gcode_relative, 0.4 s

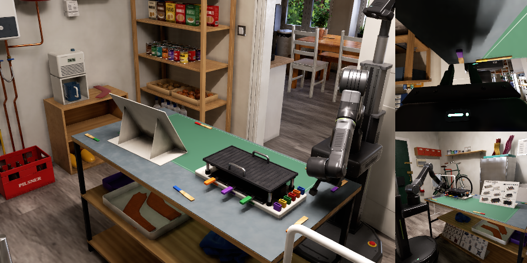R 456 140 49, -79 0 -62, -1 -100 1, 34. Base. Camera 1826 693 875, -65 -65 -40, -71 70 1

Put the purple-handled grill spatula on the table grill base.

G91 G1 X-0.7 Y1.1 Z-23.9
